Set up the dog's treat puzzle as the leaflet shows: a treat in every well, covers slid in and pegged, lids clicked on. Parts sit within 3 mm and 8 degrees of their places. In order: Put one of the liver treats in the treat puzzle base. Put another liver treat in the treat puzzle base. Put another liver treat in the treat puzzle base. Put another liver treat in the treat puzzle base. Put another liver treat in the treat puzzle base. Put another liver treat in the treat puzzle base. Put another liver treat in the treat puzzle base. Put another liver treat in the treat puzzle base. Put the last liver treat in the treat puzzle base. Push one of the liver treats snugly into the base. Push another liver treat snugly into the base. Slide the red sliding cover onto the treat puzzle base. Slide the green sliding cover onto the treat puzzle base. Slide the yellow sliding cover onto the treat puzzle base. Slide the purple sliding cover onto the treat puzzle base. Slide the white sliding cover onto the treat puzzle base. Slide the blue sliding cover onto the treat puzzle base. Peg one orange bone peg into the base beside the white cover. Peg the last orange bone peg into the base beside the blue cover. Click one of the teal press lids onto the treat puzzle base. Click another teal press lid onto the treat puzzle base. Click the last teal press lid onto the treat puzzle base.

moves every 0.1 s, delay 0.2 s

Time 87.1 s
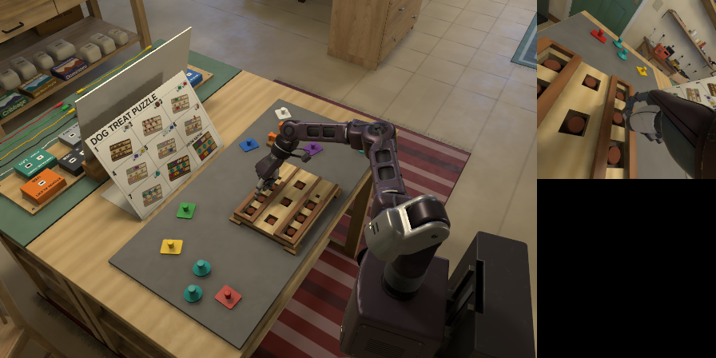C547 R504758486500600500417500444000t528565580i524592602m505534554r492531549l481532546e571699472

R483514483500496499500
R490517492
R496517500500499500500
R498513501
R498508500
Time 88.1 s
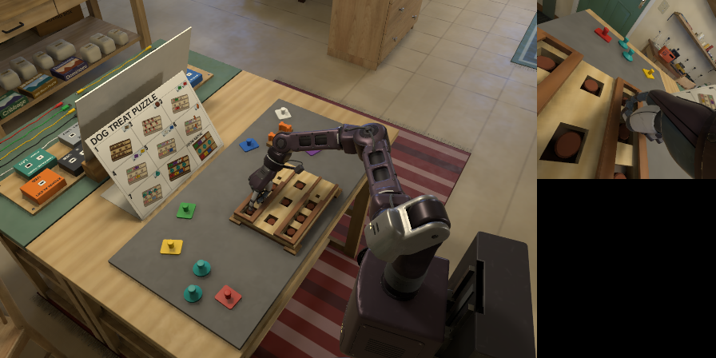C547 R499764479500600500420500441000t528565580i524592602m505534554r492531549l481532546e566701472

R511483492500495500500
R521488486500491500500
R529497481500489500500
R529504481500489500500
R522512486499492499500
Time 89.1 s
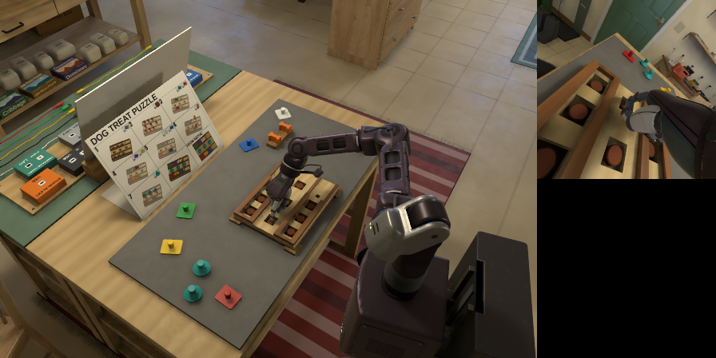C547 R513764470500600500431500427000t528565580i524592602m505534554r492531549l481532546e579700471

R498503505
R497502506
R498496504
R498488503
R495480504
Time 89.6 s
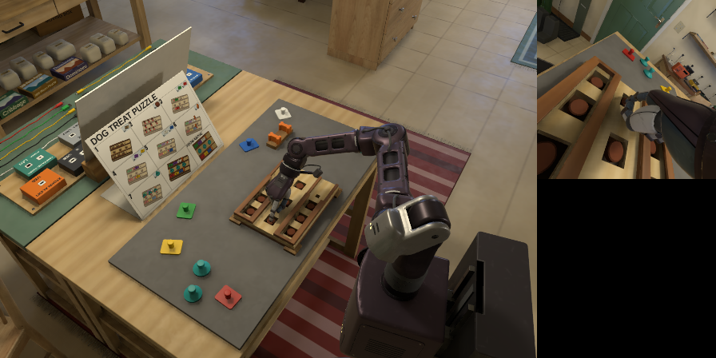C547 R512764471500600500431500427000t528565580i525593602m505534554r492531549l481532546e578700471

R490476508
R480480518
R473487525
R473494525
R479498519
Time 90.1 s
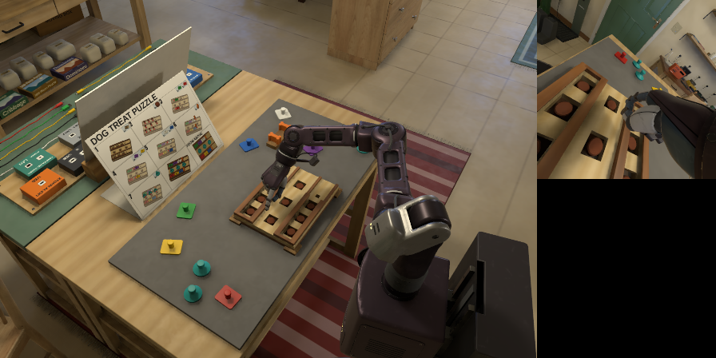C547 R508755475500600500431500428000t528565580i524592602m505534554r492531549l481532546e577699471

R488501511
hold
R498501502
hold
R498501502
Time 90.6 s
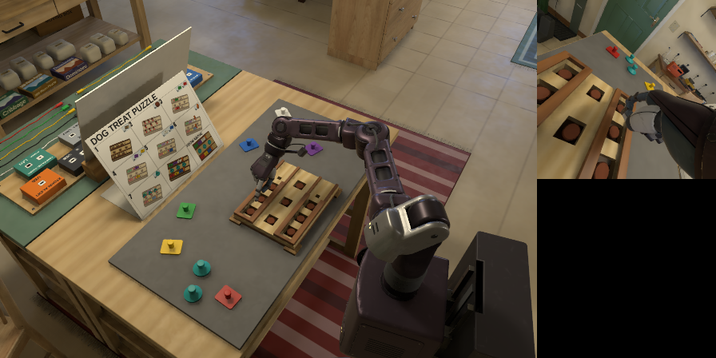C547 R501754481500600500431500427000t528565580i524592602m505534554r492531549l481532546e566700472

R503502498500501500500
R511504491500503500500
R523505482500506500500
R533506474500509500500
R539506468500511500500
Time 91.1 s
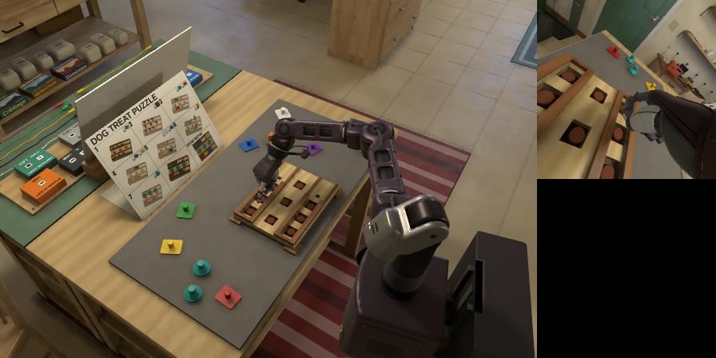C547 R506754478500600500428500430000t528565580i524592602m505534554r492531549l481532546e573699472

R542507466500511500500
R540509467499511500500
R536511470499510500500e565493469
R526514478499508499500
R515517487
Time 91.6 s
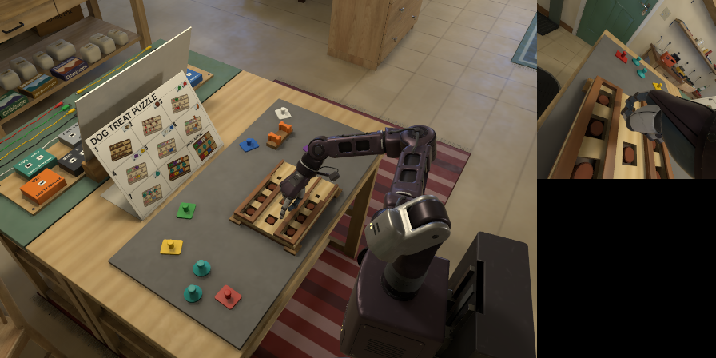C547 R524757464500600501418500443000t528565580i524592602m505534554r492531549l481532546e595697466

R505518495
R500515499
R499511500500500500500
R498506499
R498503498
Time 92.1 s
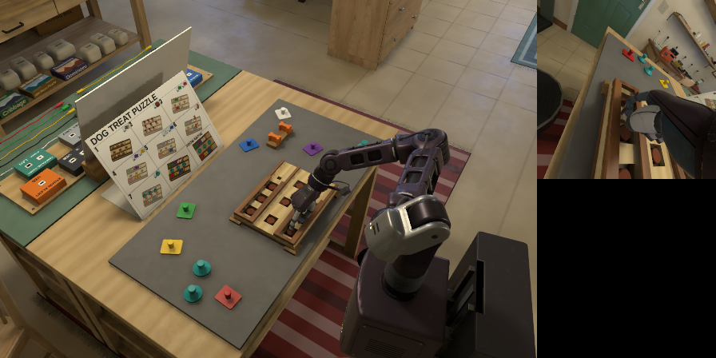C547 R530764459500600500415500447000t528565580i524592602m505534554r492531549l481532546e602697462

R497502498
R497499498
R498493499
R499488500500502500500
R499486501500506500500
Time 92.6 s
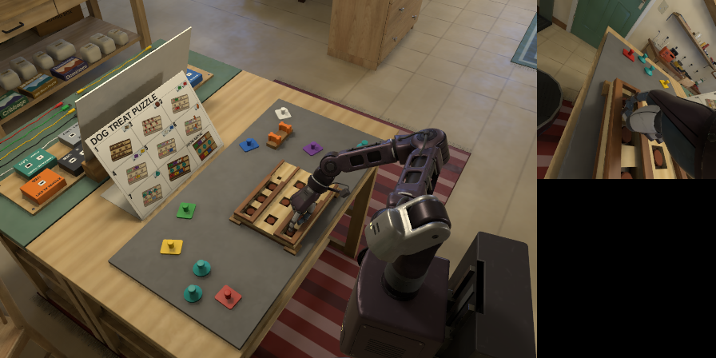C547 R530764458500600500415500448000t528565580i524592602m505534554r492531549l481532546e601697463

R499488500500511500500
R498490500500515499500
R498492500500518499500
R498492500500519500500
R498493500500517500500e530492478
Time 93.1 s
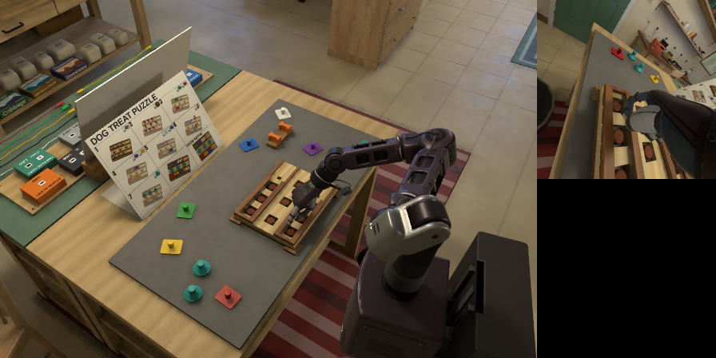C547 R530757458500600500408500462000t528565580i524592602m505534554r492531549l481532546e605695461

R498494500500515500500
R498497500500512500500
R498498500500509500500
R498499499500506500500
R498500499
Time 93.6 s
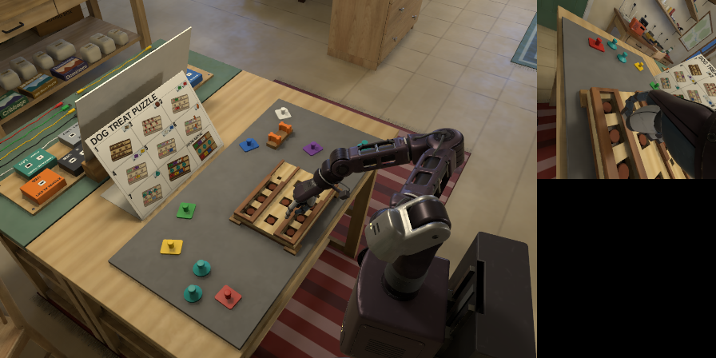C547 R530754458500600500401500486000t528565580i524592602m505534554r492531549l481532546e609692458

hold
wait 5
R498502498
hold
hold
hold
